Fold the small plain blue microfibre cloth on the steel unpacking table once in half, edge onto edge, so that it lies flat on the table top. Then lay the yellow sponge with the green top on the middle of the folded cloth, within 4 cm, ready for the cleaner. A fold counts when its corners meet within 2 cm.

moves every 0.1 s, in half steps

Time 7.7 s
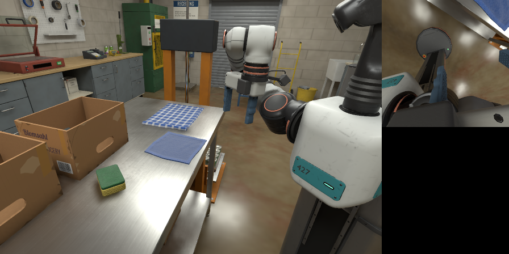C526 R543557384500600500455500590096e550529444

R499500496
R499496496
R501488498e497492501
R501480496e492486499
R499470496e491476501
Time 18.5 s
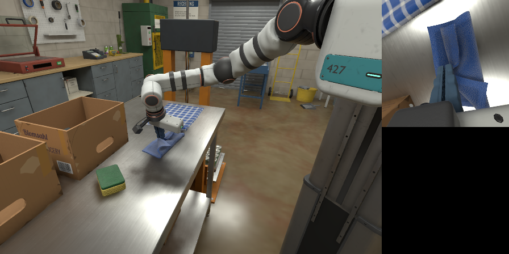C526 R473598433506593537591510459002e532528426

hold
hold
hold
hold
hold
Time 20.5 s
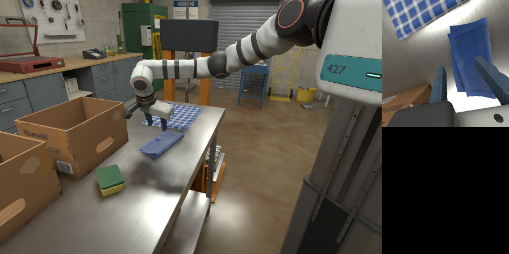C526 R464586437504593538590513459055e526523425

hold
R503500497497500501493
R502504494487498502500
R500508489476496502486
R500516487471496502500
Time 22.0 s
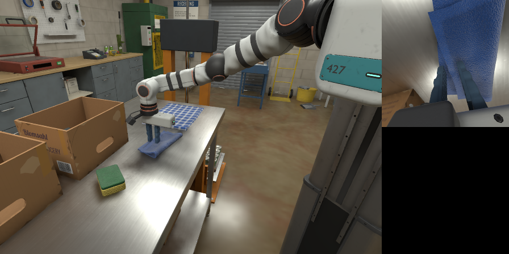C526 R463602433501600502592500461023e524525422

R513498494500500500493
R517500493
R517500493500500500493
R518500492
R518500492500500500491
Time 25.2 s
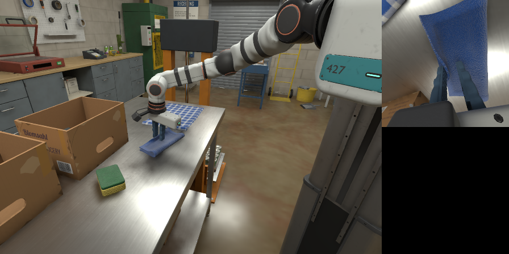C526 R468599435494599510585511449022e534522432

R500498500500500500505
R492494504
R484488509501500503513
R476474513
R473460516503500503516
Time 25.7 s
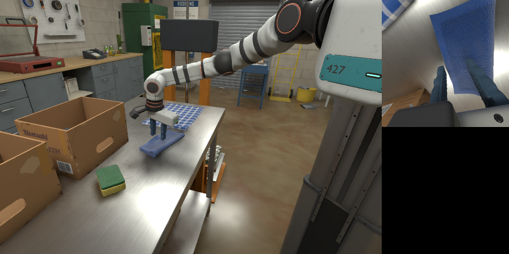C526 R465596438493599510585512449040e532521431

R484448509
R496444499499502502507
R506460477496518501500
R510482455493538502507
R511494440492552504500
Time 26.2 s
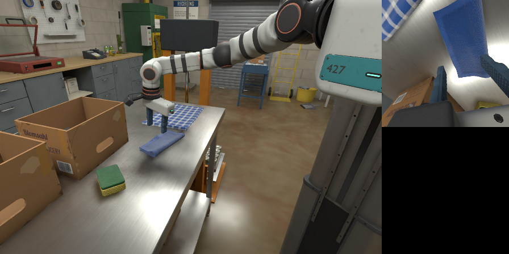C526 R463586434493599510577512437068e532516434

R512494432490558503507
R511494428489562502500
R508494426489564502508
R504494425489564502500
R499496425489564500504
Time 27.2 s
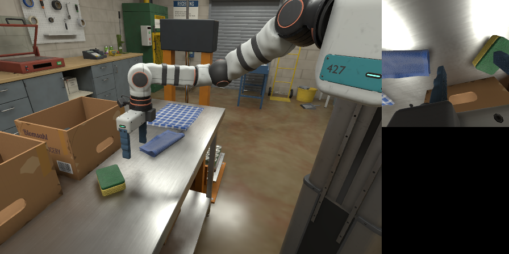C526 R461584396495600499466497406087e526530419

R471502432493564502500
R470504436493562502500
R471504440493558502500
R473504450495550502500
R480502461495540502500
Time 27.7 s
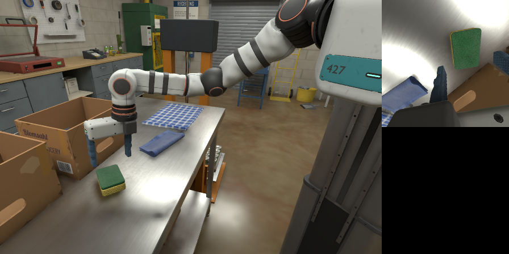C526 R453585379494600496421493440087e519533403

R489500477497522501500
hold
hold
hold
hold
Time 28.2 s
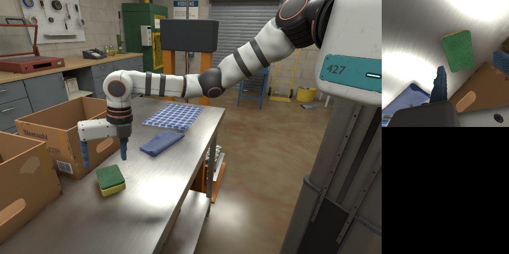C526 R451586376493600496415492448087e518533401

hold
R504500501
hold
hold
hold
R504522499
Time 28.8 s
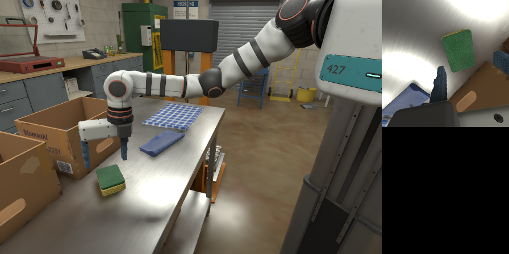C526 R451586377493600496415492448087e518533401

R506548500
R508558501
R506554500
R504544499
R501530498499502502482
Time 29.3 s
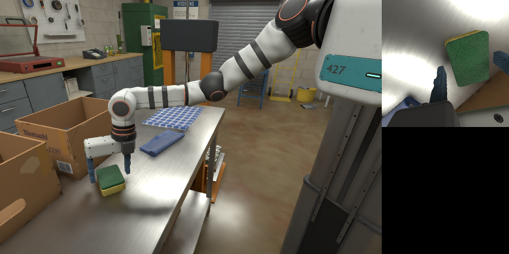C526 R452600377493600496415492448087e519535398

R494514494
R487504489500500500463
R483498488
R485496488
R494498494
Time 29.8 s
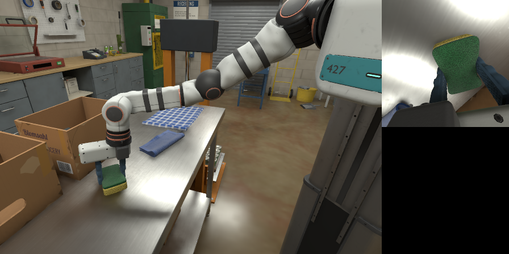C526 R449602375493600495415492448052e515532394

R499496497
R503484499
R504468499
R504452499
R504444499
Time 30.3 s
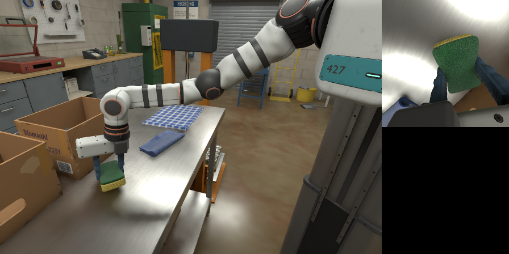C526 R448596374493600495415491448052e516532395

R504464501
R503488499500500500500
hold
R503498499
hold
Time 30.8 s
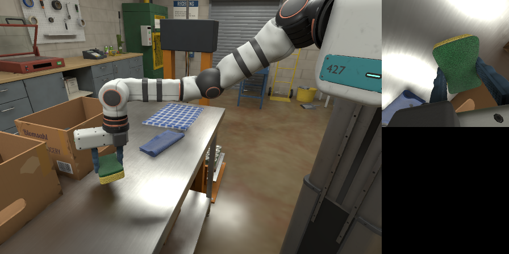C526 R448591374493600495415491448052e516532397

R506498502500496500500
R517498519501480498500
R531496537503462497500
R541494551502448494500
R545494559502440494500
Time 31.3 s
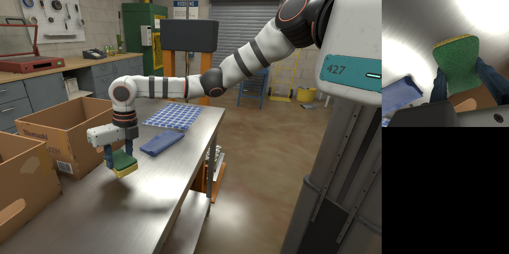C526 R455590383497600495435494424052e520533404

R545494563500436494500
R545494565499434496500
R539496567499432496500
R534498570498432495500
R530500570497434497500
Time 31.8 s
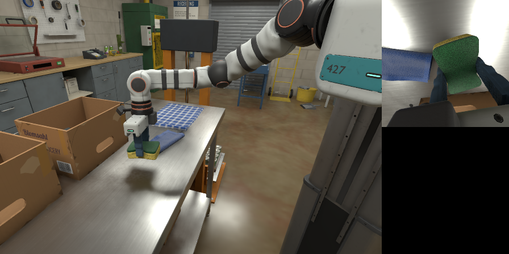C526 R465589402504600494494494400052e527530419

R523502572496434499500
R518502573498434499500
R514502573498434499500
R508504573498434499500
R503506573497434501500
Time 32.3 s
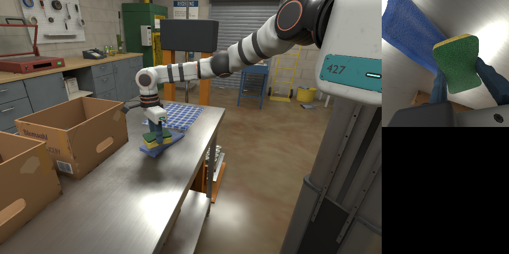C526 R468591422507600494554491416052e529523428

R501506573497438503500
R499508568497444503500
R497518548499458502500
R499532525502474501500
R500534506502488501500
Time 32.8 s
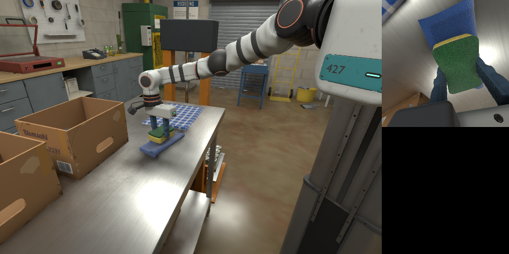C526 R468596436507600495583491444052e527521426

R501526496
R503514497
hold
hold
R503498497
hold
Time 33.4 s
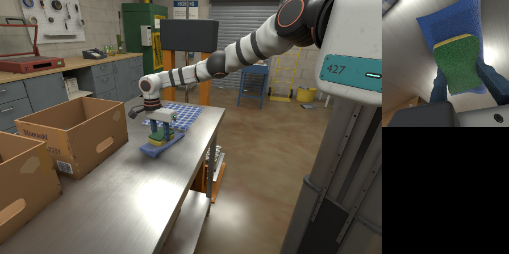C526 R468599436507600495583491445052e525523424

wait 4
R501498496
hold
hold
hold
R503498497500500500524
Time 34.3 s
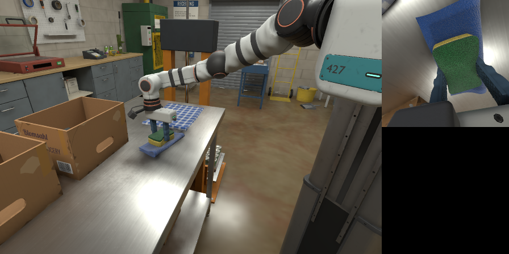C526 R468599435507600495583491445052e525523424

hold
R503498499
hold
R497492501500500500512
R489482507
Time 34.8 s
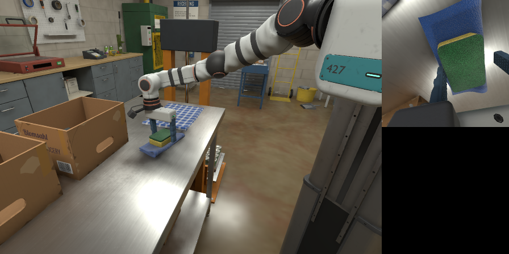C526 R467598436508600495583491445088e525522424

R484468509
R492454505
R497442501
R502436501
R503428499
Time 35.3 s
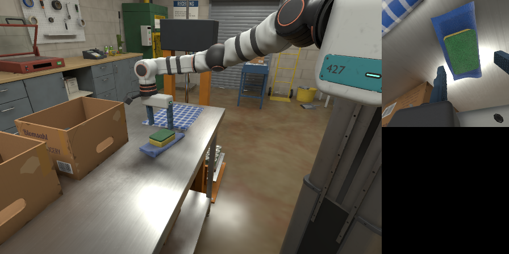C526 R465584438507600495583491445088e525518427

R501422498
R501440498
R503472499
R503494497
hold
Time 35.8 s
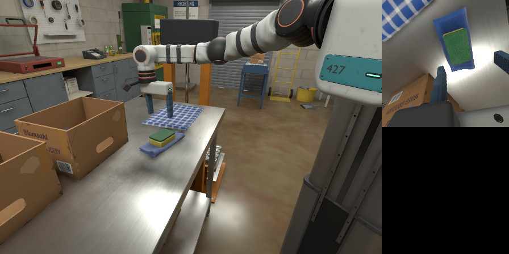C526 R464574438507600495583491445088e526513431

hold
hold
R503498499
hold
hold
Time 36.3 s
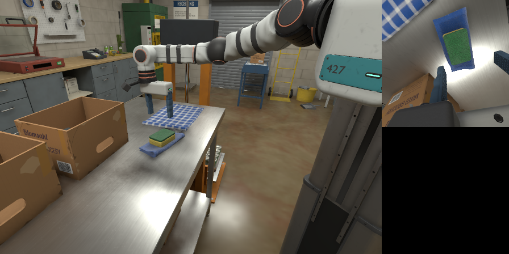C526 R464574438508600495583491445088e526513431

done
